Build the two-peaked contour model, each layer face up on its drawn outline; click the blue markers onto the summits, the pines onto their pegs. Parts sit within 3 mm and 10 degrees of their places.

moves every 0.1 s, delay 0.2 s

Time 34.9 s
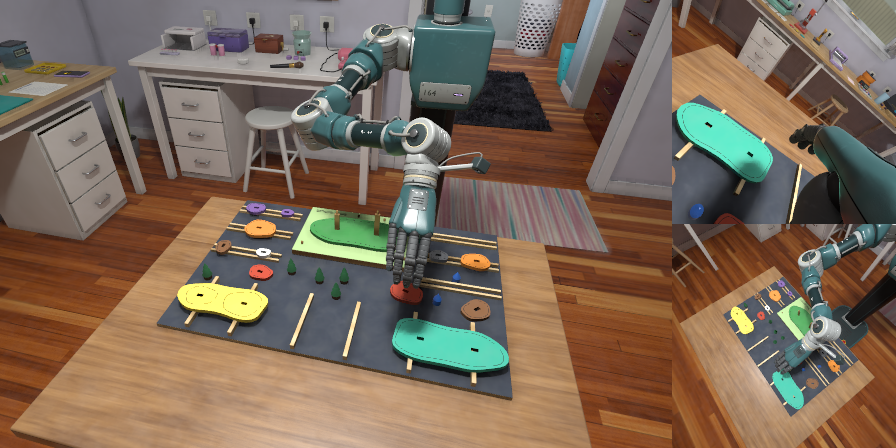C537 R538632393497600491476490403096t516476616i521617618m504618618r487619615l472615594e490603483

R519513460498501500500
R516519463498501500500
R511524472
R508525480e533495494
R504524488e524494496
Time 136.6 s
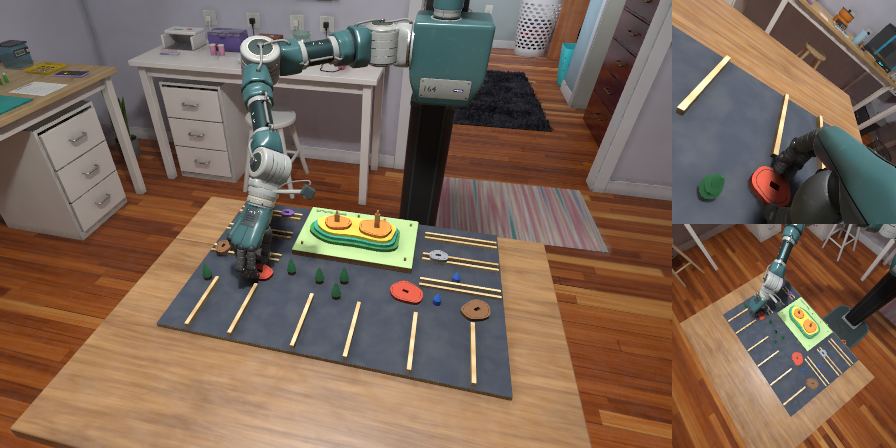C537 R456659420499600499459498409032t514522624i524567625m506570626r490543557l479542552e453577519

Rr500500499
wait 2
Rl500500499
Rt500504500i500499500m500497499
Rt500499500i500501500m500501500l500500501
Rl500500501
Rt500498500i500502500m500502500
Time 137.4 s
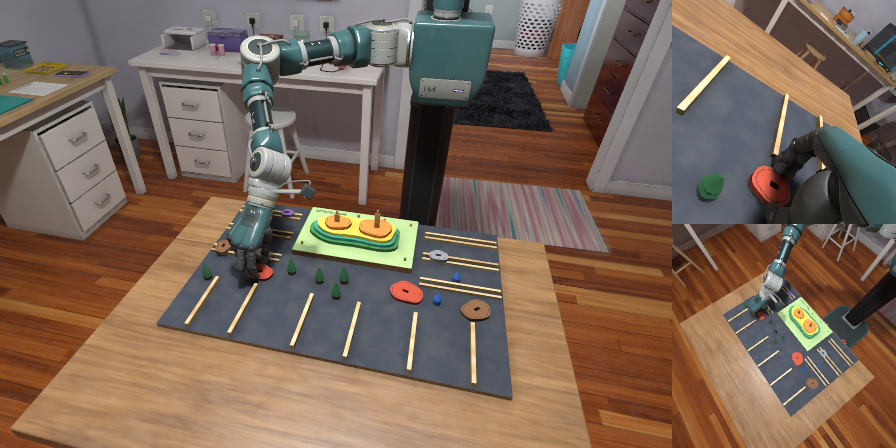C537 R456659420499600499459499409032t515523624i524568625m507571626r490543556l478542551e453577519

Rt500498500i500503500m500503500
Rt500497500i500504500m500504500
Rt500493500i500510500m500508500r500499502l500500501
Rt500494500m500506499r500498506l501498505
Rr500499504l500499504
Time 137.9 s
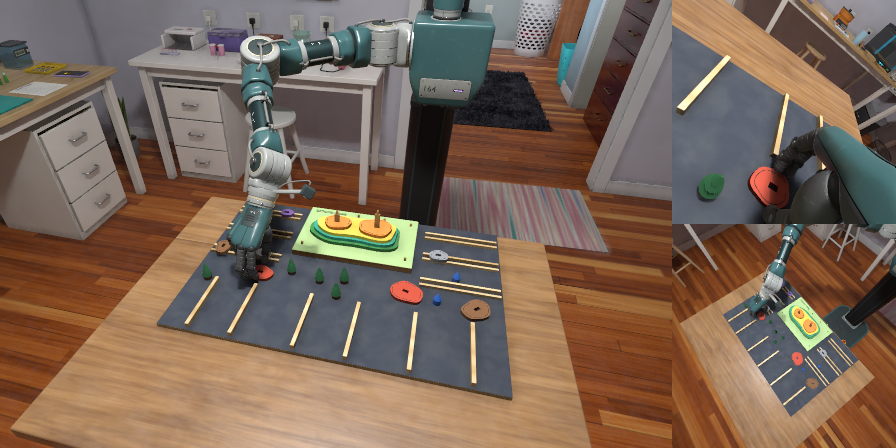C537 R456659420499600499459499409038t515520624i524571625m507574626r490543556l478542552e453577519

Rr500499503
Rr500500502l501498503
Rl501498503
Rm500499500r500500502l501499503
Rr500500502
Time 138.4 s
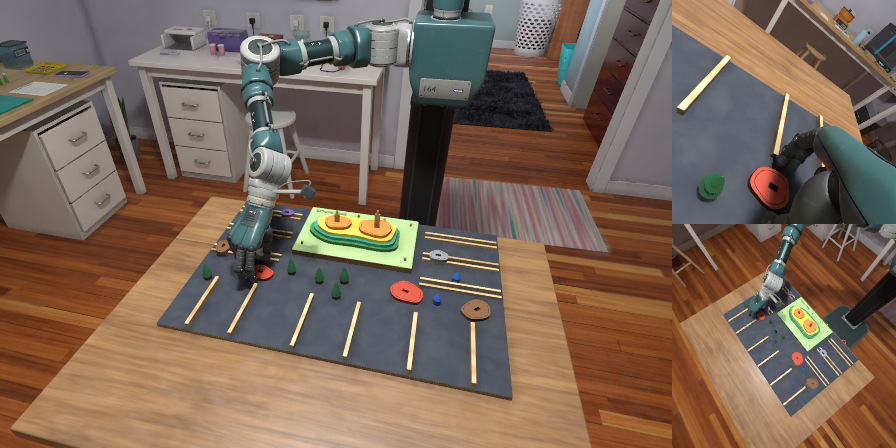C537 R456659420499600499459499409051t515514624i524579625m507580625r490541562l479539557e453577519

R502498501r500500502
R501496501r500500502
R501493501
R501490501r500499501
R501487501
R501486501
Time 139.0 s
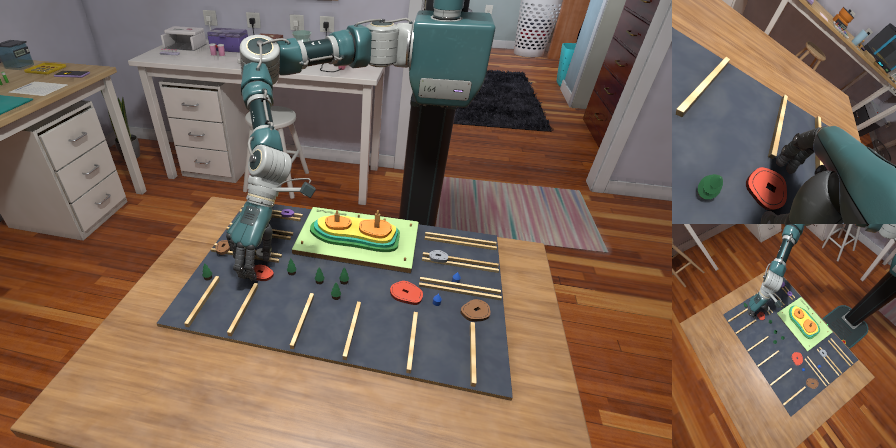C537 R456657421499600499459499409050t515514624i524579625m507579625r490541565l479539559e453577519

R501488501
R502492500
R501496500
R501498501
hold
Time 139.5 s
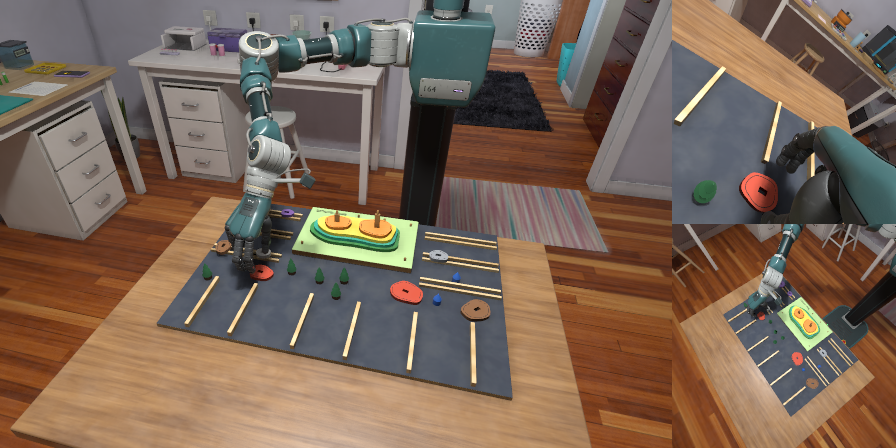C537 R456652420499600499459499409050t515514624i524579625m507579625r490540566l479539559e452575521

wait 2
Rt500499500i499502500m500499500
Rt501493501i498509501m499488495
Rt500484501i495518501m498474479
Rt500478499i494521499m499469461
Rt500481498i494516497m501479459
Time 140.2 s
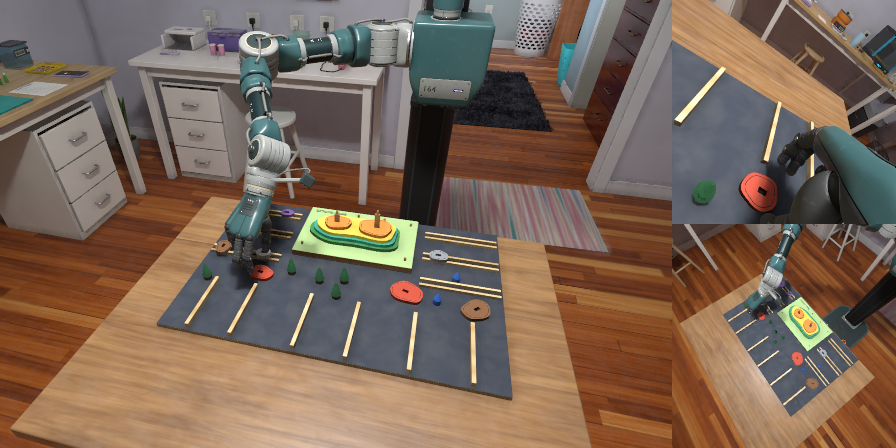C537 R456652421499600499459499409054t515510625i522585626m506571622r490540566l479539559e452575521

Rm501491472
hold
Rm500499495
hold
hold
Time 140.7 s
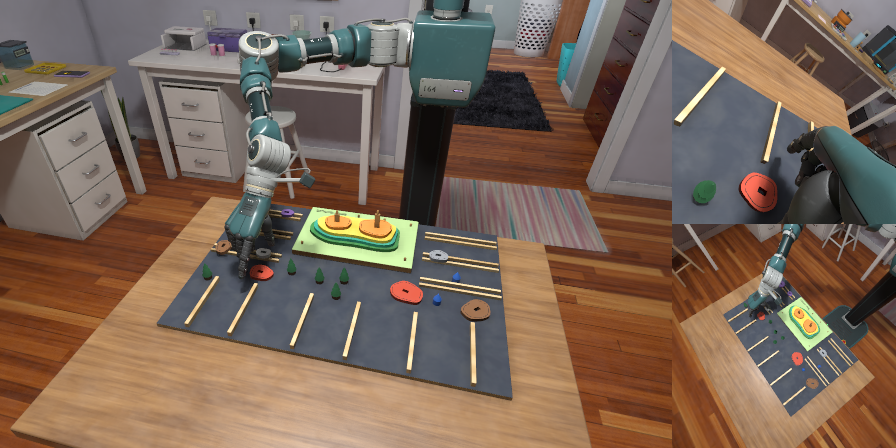C537 R456652421499600499459499409071t515488623i516605624m506544576r490540566l479539559e452575521

hold
Rt500507502i499491502
R501500501t500513502i499486502
R501502500t500515500i499484496
R501503500500501500500t500511497i500488492
R501503501t500508493i500489486
R501503501500501500500t500510487
